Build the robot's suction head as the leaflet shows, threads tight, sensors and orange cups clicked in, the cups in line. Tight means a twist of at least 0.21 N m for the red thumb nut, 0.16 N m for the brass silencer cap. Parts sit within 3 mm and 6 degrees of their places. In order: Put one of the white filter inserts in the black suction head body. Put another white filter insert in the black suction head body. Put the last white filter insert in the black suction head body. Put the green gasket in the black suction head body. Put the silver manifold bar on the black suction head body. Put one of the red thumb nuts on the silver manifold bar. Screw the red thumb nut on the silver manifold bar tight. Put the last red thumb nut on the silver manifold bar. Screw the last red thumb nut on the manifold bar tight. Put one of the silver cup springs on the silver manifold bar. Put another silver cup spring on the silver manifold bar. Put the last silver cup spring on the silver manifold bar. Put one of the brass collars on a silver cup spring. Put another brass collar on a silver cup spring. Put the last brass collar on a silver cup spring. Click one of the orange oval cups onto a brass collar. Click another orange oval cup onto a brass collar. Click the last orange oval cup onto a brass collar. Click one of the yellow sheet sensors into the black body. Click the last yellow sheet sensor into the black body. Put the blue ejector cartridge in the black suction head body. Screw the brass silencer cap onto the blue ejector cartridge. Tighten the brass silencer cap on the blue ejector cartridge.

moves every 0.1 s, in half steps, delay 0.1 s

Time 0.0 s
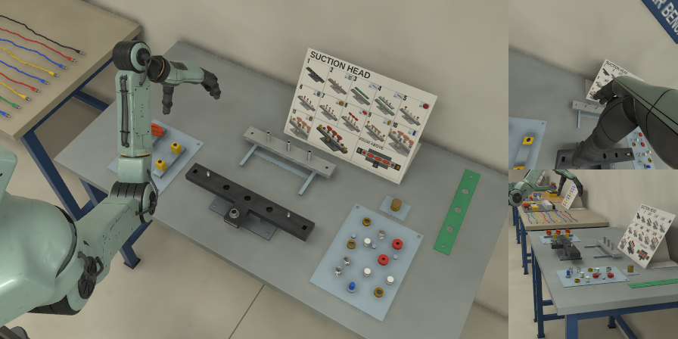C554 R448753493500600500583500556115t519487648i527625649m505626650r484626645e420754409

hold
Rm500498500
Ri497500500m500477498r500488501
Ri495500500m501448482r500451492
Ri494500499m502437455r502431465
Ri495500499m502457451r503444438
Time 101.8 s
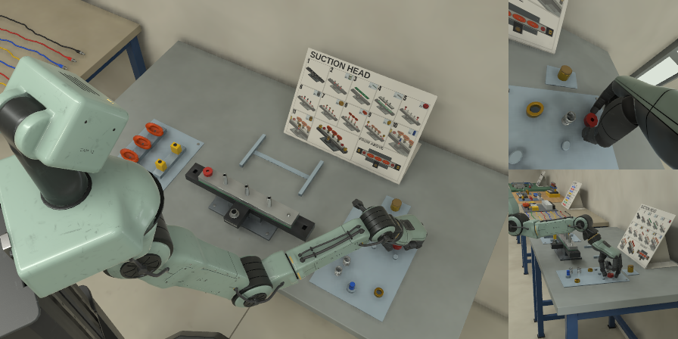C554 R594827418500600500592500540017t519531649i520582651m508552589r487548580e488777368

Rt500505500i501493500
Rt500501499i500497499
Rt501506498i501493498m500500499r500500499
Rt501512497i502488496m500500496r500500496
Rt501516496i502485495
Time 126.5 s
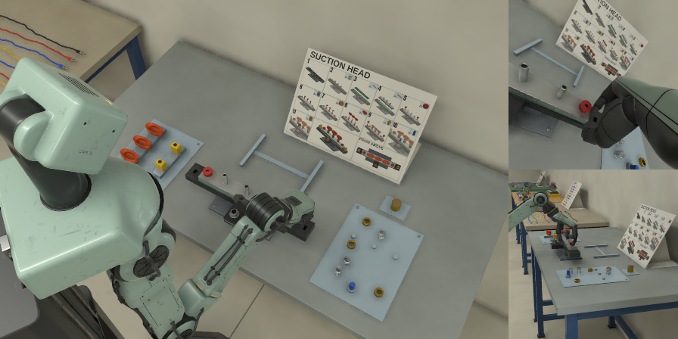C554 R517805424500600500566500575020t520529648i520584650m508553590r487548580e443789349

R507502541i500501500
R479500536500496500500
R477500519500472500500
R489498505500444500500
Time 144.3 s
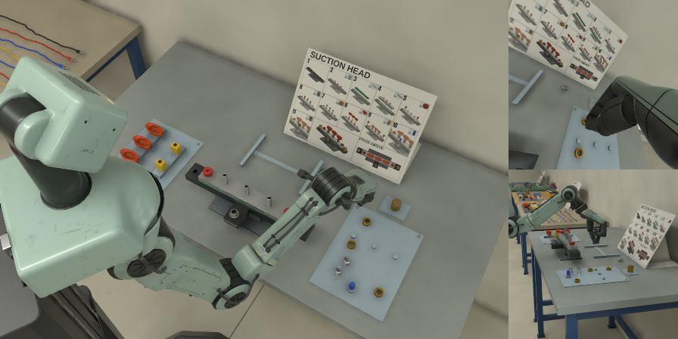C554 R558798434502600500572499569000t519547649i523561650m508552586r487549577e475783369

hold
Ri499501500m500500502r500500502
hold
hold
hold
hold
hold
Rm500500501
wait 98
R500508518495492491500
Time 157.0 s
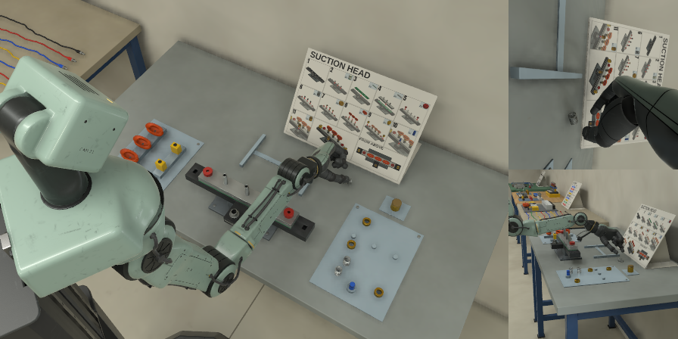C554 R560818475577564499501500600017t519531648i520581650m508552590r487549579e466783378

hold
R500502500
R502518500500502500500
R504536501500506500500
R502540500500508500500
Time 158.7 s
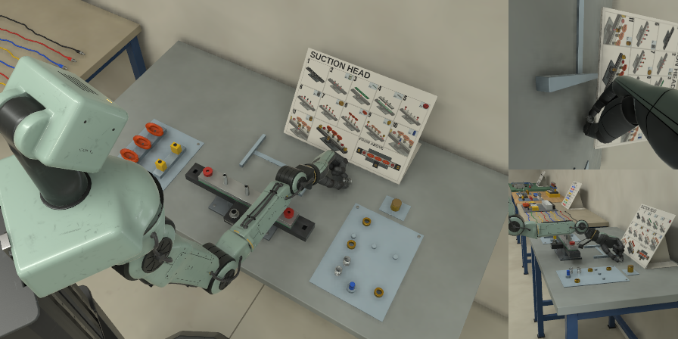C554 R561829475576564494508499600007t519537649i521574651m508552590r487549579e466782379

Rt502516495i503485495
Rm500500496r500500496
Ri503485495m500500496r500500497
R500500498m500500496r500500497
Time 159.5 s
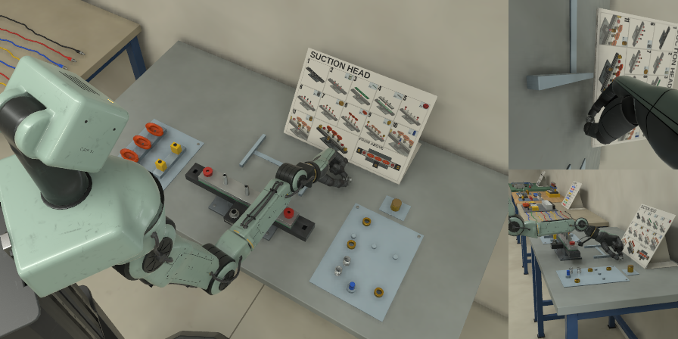C554 R560823475574567494509500600004t520539648i522572650m508552580r487549571e467782379

R462426495507504535500t502513497i502486496m500501497r500501497
R450434493507504537500t502515496i502485495r500501498
R441442490507504537500m500502499r500502499
R437448490507504537500m500501499
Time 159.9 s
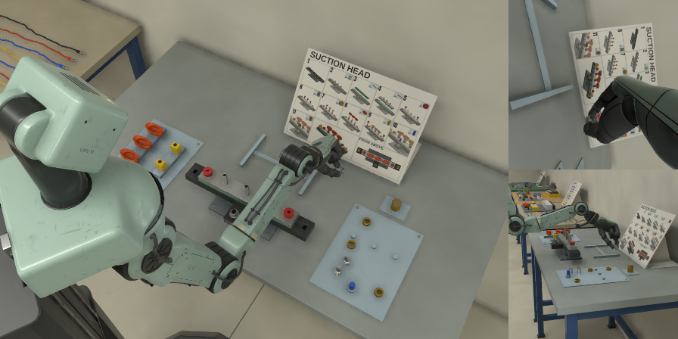C554 R552810473556582496511497599005t520539648i522572650m508553576r487550568e468782380

R433456489505504537500
R431462489505504539500
R431468489507506539500
R429470486507506539500
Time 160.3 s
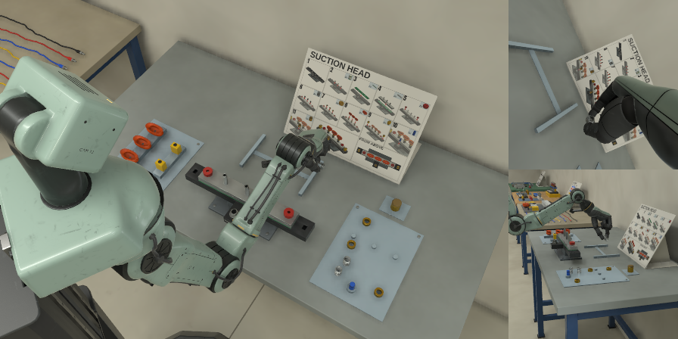C554 R536800471532595500515495599005t520539648i521572650m508554576r487552568e469782380

R427472486507504539500
R425476488507504539500
R425480488505504539500
R425484488505504539500
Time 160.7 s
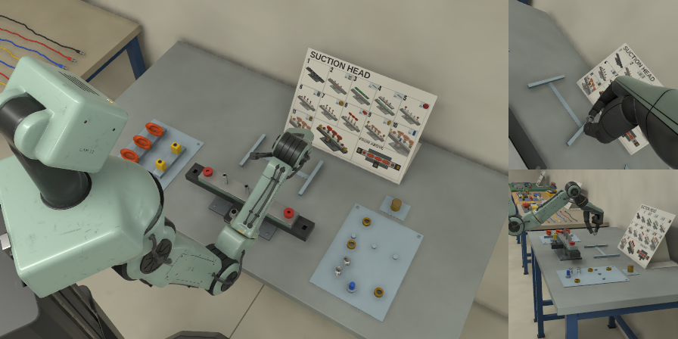C554 R519794468504600505520495598005t520539648i521572650m508554575r487552568e468782378

R425486488507504537500
R423488486507504537500
R423490486507504539500
R423492486507504539500
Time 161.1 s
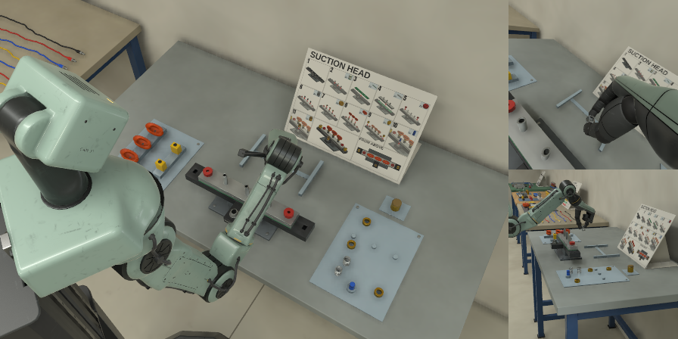C554 R501791465478597510524496597005t520539648i521572650m508554575r487552568e465784374

R423496488507504539500
R425500488507502537500
R433502489508502533500
R443506490506504529500
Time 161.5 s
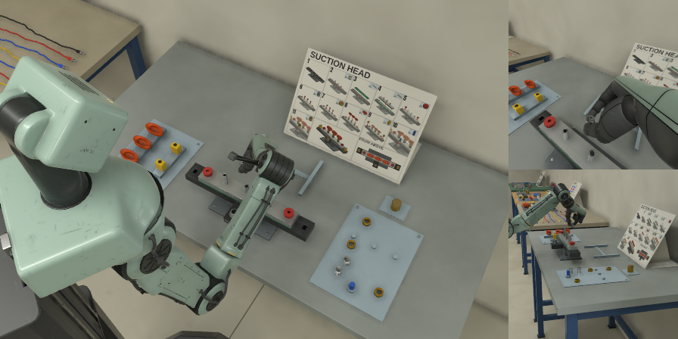C554 R483789463452586515527498596005t520539648i521572650m508554575r487552568e459787367

R457508492503502521500t502513496i502488496
R471506494502500512500t502511497i502489497r500500499
R484504498501500506500t502506498i501494498
hold
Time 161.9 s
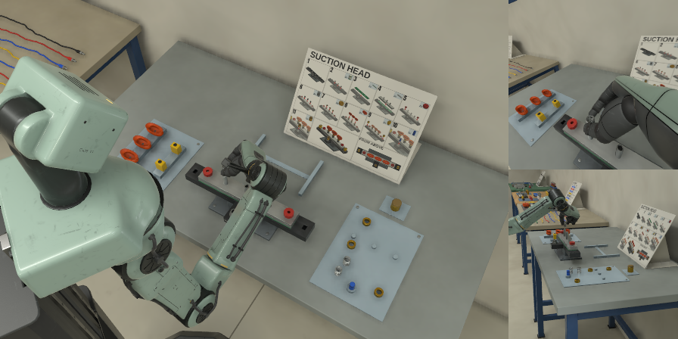C554 R472790461439577519529500596005t520539648i521572650m508554575r487552568e454788361

R500500500t501507498m500500501r500500501
hold
R500502500
R500512500
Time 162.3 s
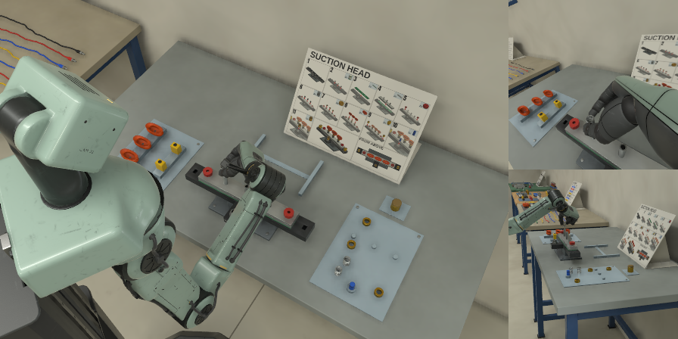C554 R472791461439577519529500596006t521538648i521573650m508554576r487552568e453788361

R500524498
R500530498
R500530500
R500528500500500498500
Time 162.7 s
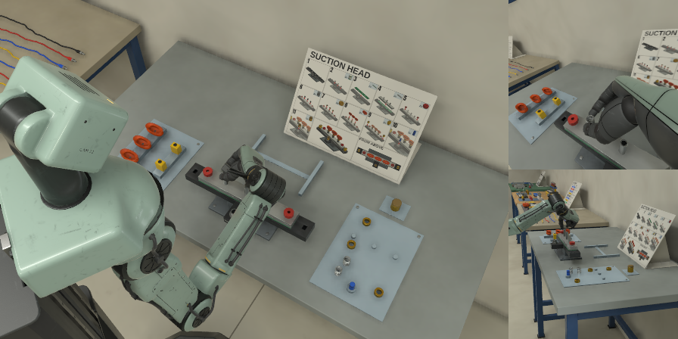C554 R472796461438577519529500596006t521538648i521573650m508554576r487552568e452789359

R498528500
R500526500
R500522500
R500516500500502498500
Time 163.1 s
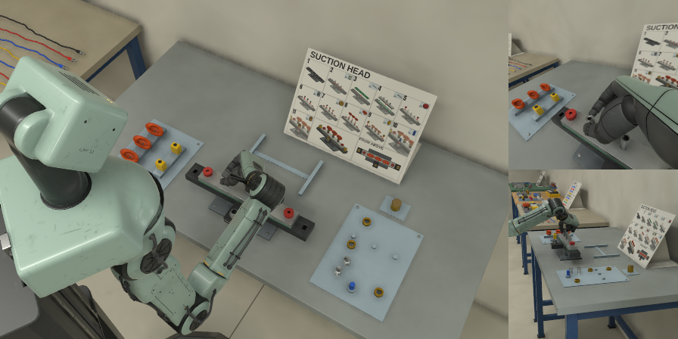C554 R472802461439577519529500596006t521538648i521573650m508554576r487552568e450789357

R500512500
hold
R500502500
hold
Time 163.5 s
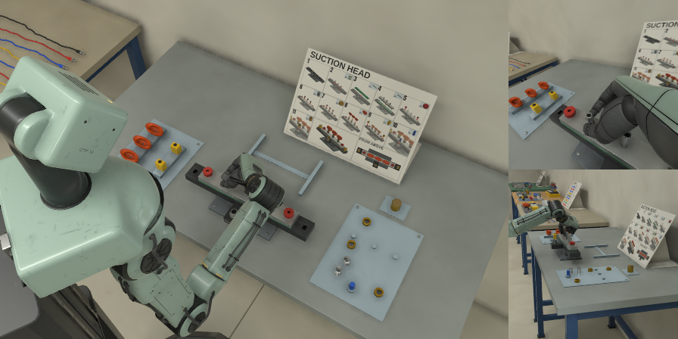C554 R472804461440577519530499596006t521538648i521573650m508554576r487552568e449789356

hold
Rt500505499i501495499
R500498500t500502500i500498500
Rt500499500i500501500
hold
Rt500499500
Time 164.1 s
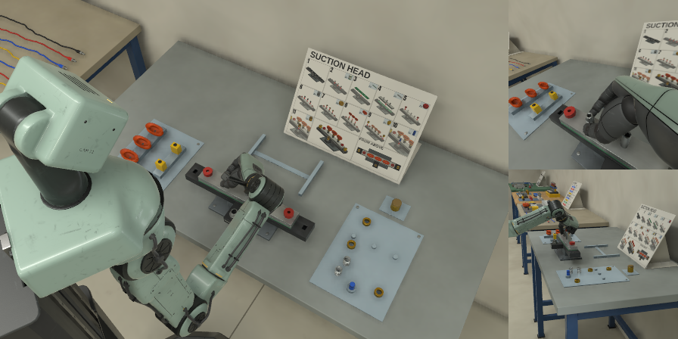C554 R472804461440578519530499596007t520537649i521574651m508554576r487552568e449789356

R500496500i500501500
R500476498t500497500i499503500
R505456495498502500500t500493500i499508500m500500502r500498503
R523450479492512497500t500494500m500497505r500499506
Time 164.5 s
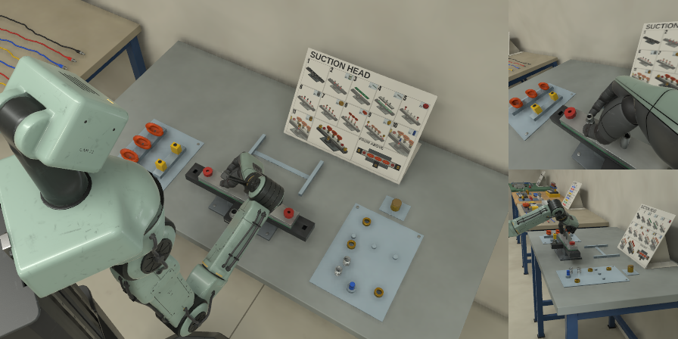C554 R472802461440577519530499595010t520536649i521575650m508554576r487552568e450789356

R542454461489524492500t500497500m500499508r500499506
R553466449485530492500i500501500m500500504r500499506
R560480441483532492500m500500503r500498505
R565488440483532490500m500500503r500498504
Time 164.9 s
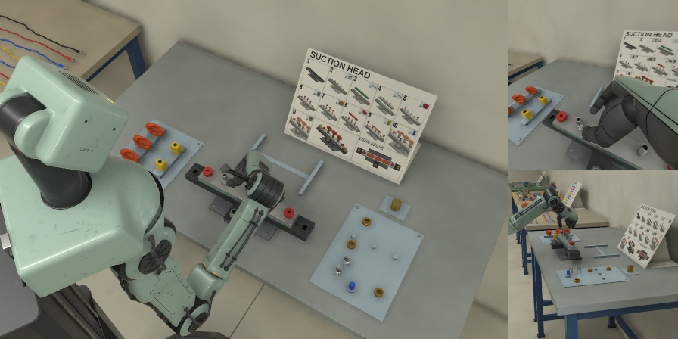C554 R480792453447582523545505589018t520530649i520582650m508552583r487550575e450789356

R566494442483532490500
R567500440483532490500m500500503
R567502440483530490500m499500503r500500501
R565504440483530490500
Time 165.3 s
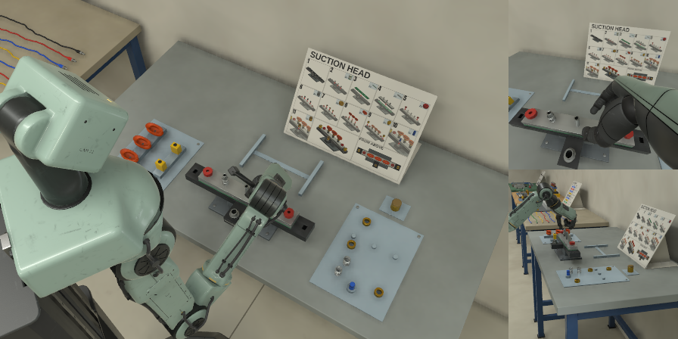C554 R495791440459588525566510574018t520530649i520582650m508552587r487548579e449789354

R567508440483532490500m500501502
R564512442483532490500
R564514442483532490500
R564516442483532490500
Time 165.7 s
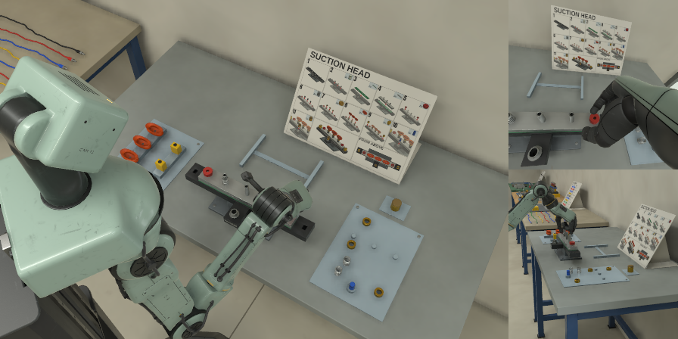C554 R511792427471593523583512555018t520530649i520582650m508553589r487548580e449789354

R564518442483532490500
R566520444481532489500
R566524444481534489500
R564528446483534490500
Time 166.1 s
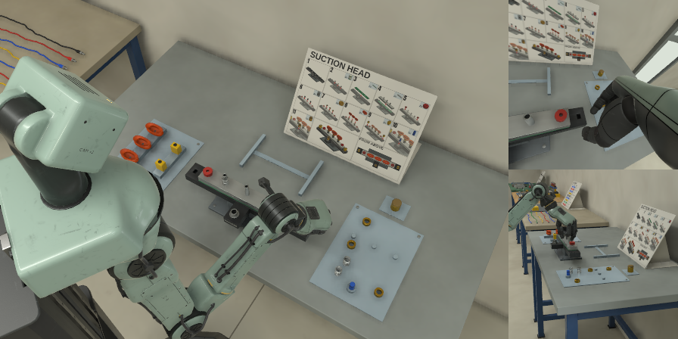C554 R525796415483597517594511532018t520530649i520582650m508553589r487548580e450789354

R562532446483532490500
R559536447483530488500
R555540453483530488500
R543542461485526490500
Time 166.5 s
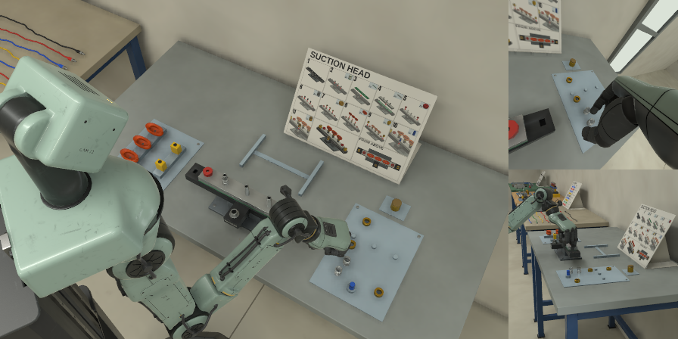C554 R540802403493599509600506507018t520530649i520582650m508553589r487548580e451789354

R534540470489522492500
R525534479491516495500
R516524488495510495500
R507514495496504497500
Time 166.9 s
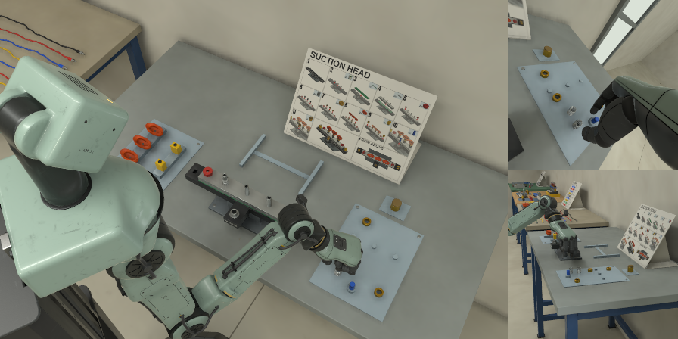C554 R548810395499600501599501490018t520530649i520582650m508553589r487548580e451789354

hold
hold
hold
R501520508
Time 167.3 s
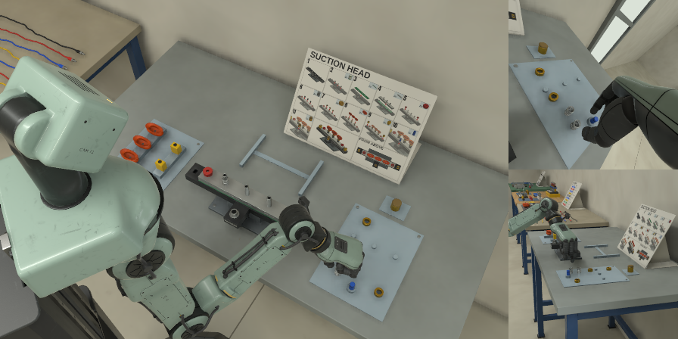C554 R549812395500600500599500488018t520530649i520582650m508553589r487548580e451789354

R502538514
R502544512
R501540508
R499532504
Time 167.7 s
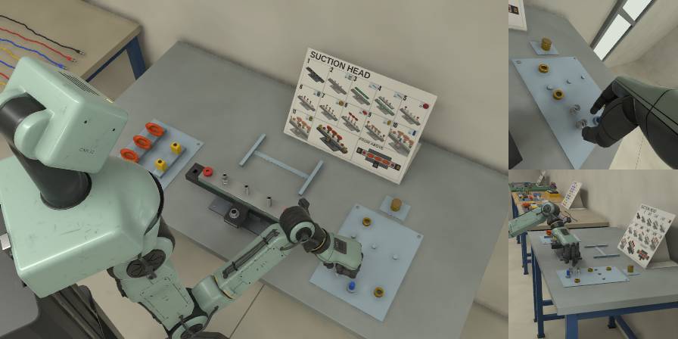C554 R550819397500600500599500488018t520530649i520582650m508553589r487548580e450789353

R500524500t500501500i500497500
R500514500t499505500i500493500
R500506500
R500502500t500504500i501493500
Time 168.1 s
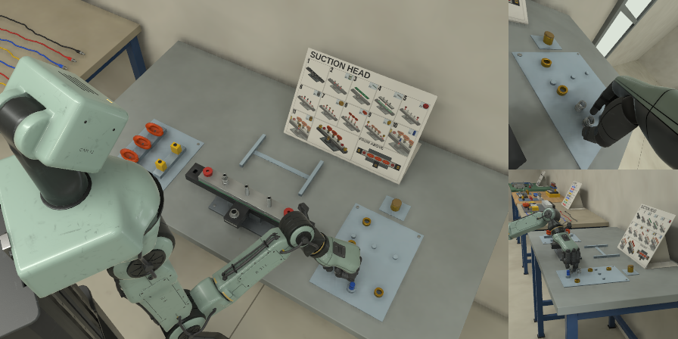C554 R550824397500600500599500488015t520532649i521579651m508553589r487548580e448789352

Rt500504500i501493500
Rt500504500i501493500
Rt500500499i500497499
Rt501504499i501494498m500500499r500500499
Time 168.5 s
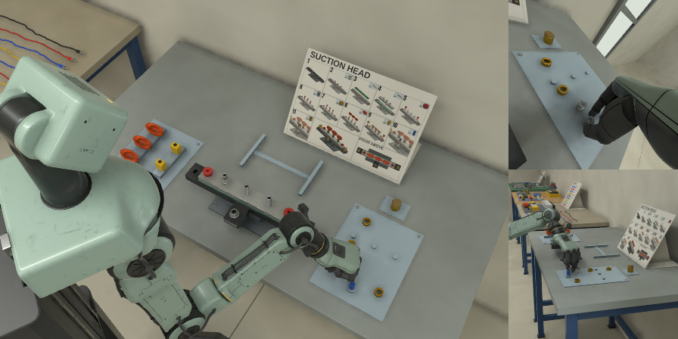C554 R550825397500600500599500488007t519536649i521572651m508553590r487548580e448789352

Rt501509498i501491497m500499496r500500496
Rt502513497i502489496
Rt501512497m500500496r500500496
R500496500t501513497i502488497m500500496r500500497
